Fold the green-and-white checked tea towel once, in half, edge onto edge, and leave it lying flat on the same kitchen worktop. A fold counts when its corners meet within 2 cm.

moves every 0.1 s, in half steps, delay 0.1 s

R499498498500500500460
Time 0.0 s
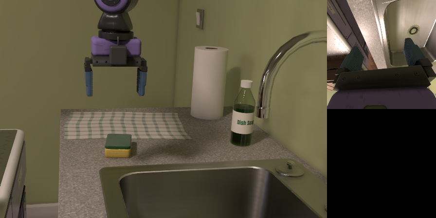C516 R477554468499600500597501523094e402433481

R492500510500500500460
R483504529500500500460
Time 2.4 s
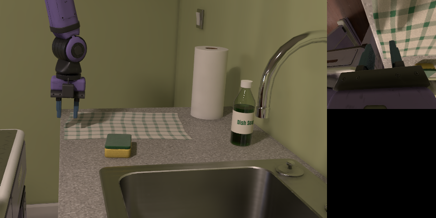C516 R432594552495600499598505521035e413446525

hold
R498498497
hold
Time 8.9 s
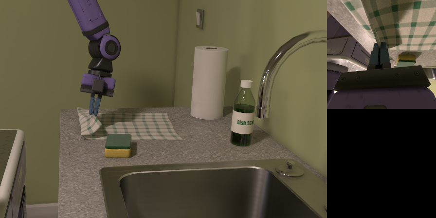C516 R453592554486595471598518512002e409455546

R607492513502500492500
R609496512501500483500
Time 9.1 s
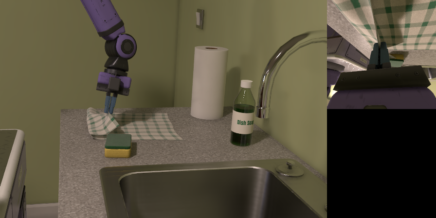C516 R465591556487595471598517512002e414459546

R609500512502500480500
R610500514502500480500
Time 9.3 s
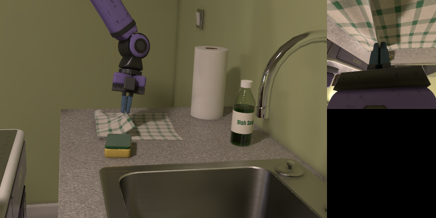C516 R477591558493595471599511512002e418462547

R609500512502500485500
R607502513501500487500
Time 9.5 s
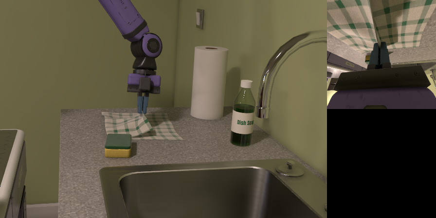C516 R489592560499596472599505512002e422466549

R609504512
R603506513
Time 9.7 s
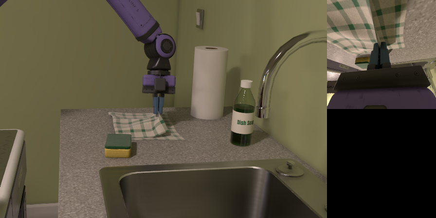C516 R501592562502596472599501512002e427471550

R564516505501500502500
R517526497500500504500
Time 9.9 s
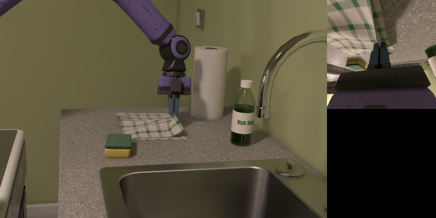C516 R512593563502596472599501511002e434477550

R493528493500498507500
R489526490500500512500
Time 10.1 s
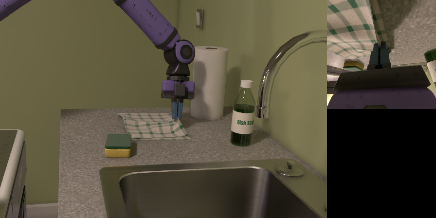C516 R512597563499596472599504512002e437481550

R492520491500500514500
R496512493500500514500
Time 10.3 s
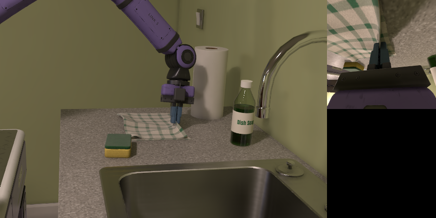C516 R512599562496596472599507512002e439483549

R500502496499500513500
R500498496499500513500
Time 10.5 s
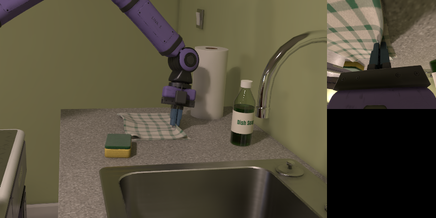C516 R511601561490595471598514512002e442485549

R501498497
hold
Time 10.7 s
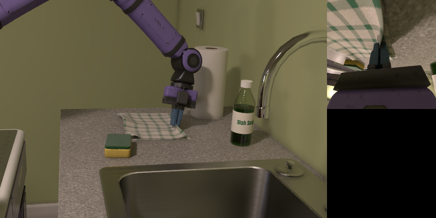C516 R511601561486595471598518512002e443486548

hold
hold
R501496497499500503528
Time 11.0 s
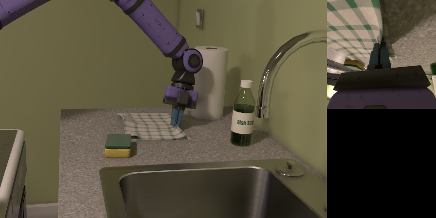C516 R512601561486594471598519512002e444487548

R503496498498500504500
R506496499
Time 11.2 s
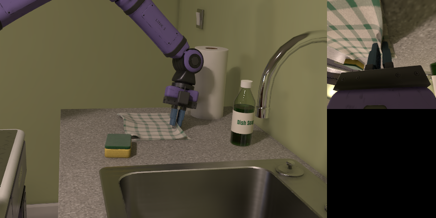C516 R512601561484594470597520512019e444487548

R507496500
R509492499
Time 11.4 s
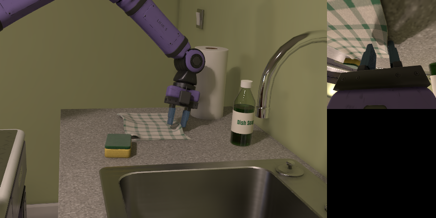C516 R513600561484594469597520512030e445488548

R507486500e499502503
R503474498501500494500e488488503
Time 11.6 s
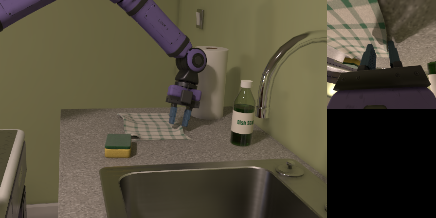C516 R514600562484594469597520512030e445488548

R501460497503500489530
R492438495510502482500
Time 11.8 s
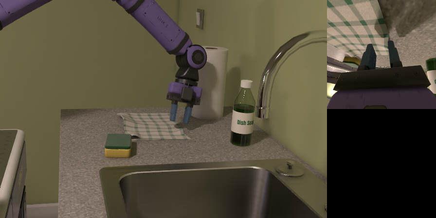C516 R514597562487594470598518512034e444487548

R483422496519502478500
R468414494521502480500
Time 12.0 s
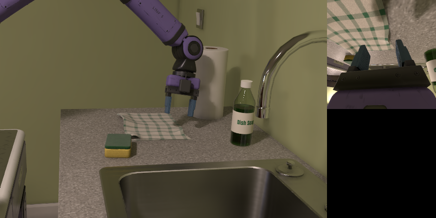C516 R513589561493597475599510512060e440481547

R453420492519500486500
R437426490520500494500
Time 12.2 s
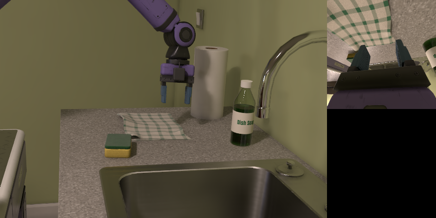C516 R509581561500598483599502512060e434470542

R428436486519500500500
R433454488518500503500
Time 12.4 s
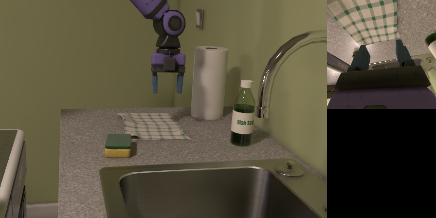C516 R502573560501600490599500512060e427461536

R447474491515500502500
R471488492510500501500
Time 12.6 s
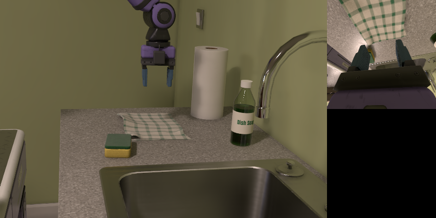C516 R496569559501600497599500512060e422453530

R488494496
R497498499501500502500
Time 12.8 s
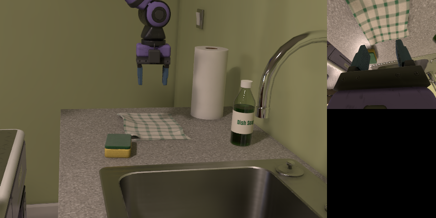C516 R493568558501600500599499512060e420451527

hold
hold
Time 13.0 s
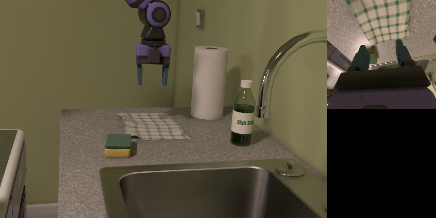C516 R493568558500600500599500512060e420451527

hold
hold
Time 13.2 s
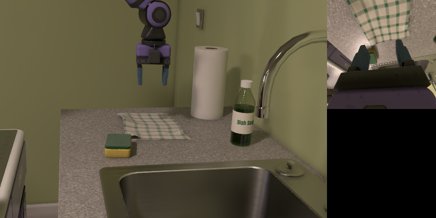C516 R493568558500600500599500512060e420451527

hold
R498496497
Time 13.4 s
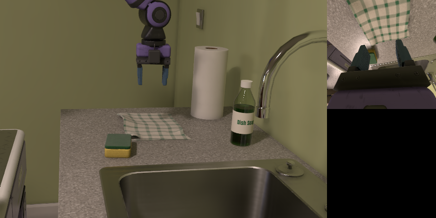C516 R493568558500600500599500512060e420451527

hold
hold
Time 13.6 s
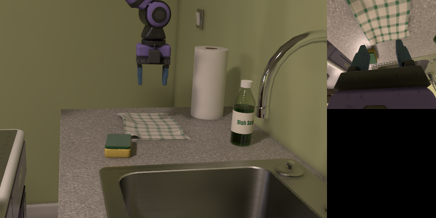C516 R493568558500600500599500512060e420451527

hold
hold
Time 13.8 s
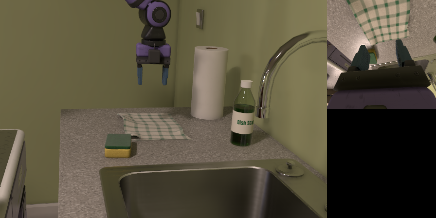C516 R493568558500600500599500512060e420451527

done
